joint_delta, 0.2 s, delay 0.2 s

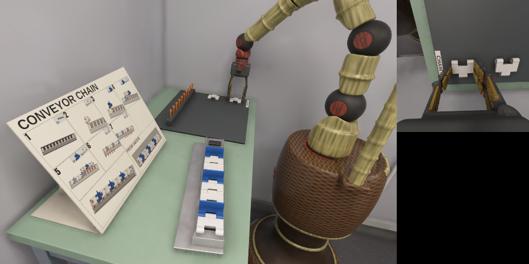R joints 31 2 31 100 0 47 54, 462 -255 34, 0 0 -100, 100 9 0, 57. Torso joints 107. Camera 310 915 485, 24 -83 -51, -95 -32 6

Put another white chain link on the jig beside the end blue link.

R501497496499500508499487
